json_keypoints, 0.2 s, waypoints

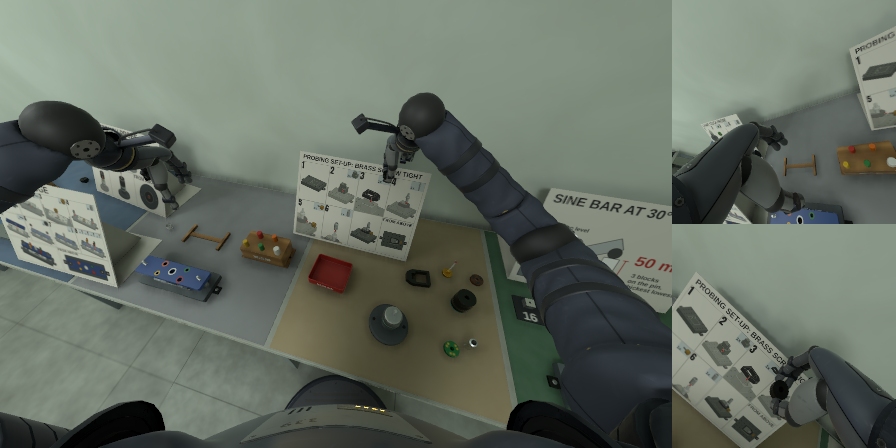R 610 -142 310, 0 0 -100, 99 -13 0, 21, tips 15 28 124, 24 65 126, 6 63 125, -10 43 56, -22 42 50. L 518 360 333, 0 0 -100, -99 -17 0, 73, tips 15 -3 125, 24 -91 126, 6 -91 126, -10 -40 66, -21 -39 59. Base. Head 0 50. Camera 127 0 677, 64 0 -77, 0 -100 0
{"right": {"points": [610.0, -141.4, 429.9, 589.9, -138.8, 309.9, 630.5, -144.3, 309.9], "thumb": [15.5, 27.9, 124.5], "index": [24.0, 64.5, 126.2], "middle": [5.8, 63.3, 124.6], "ring": [-9.9, 43.0, 56.1], "little": [-21.7, 41.8, 50.5]}, "left": {"points": [517.8, 360.6, 453.0, 471.9, 352.1, 333.0, 563.7, 368.0, 332.9], "thumb": [14.8, -2.8, 124.7], "index": [24.2, -91.0, 125.7], "middle": [6.4, -90.9, 125.9], "ring": [-9.7, -39.9, 65.9], "little": [-21.1, -39.0, 59.4]}, "base": [0.0, 0.0, 0.000], "head": [-0.001, 0.871]}

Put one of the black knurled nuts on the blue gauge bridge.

{"right": {"points": [606.3, -93.2, 407.7, 593.4, -92.1, 287.7, 619.5, -92.4, 287.8], "thumb": [16.5, 41.9, 121.5], "index": [22.9, 53.4, 122.9], "middle": [5.8, 59.3, 123.6], "ring": [-10.0, 43.2, 56.1], "little": [-21.0, 41.3, 50.8]}, "left": {"points": [517.8, 360.5, 453.0, 471.8, 351.9, 333.0, 563.6, 367.9, 332.9], "thumb": [14.9, -3.0, 124.7], "index": [24.1, -91.8, 125.7], "middle": [6.3, -91.7, 125.9], "little": [-20.9, -39.0, 59.4]}, "base": [0.1, 0.0, 0.000]}
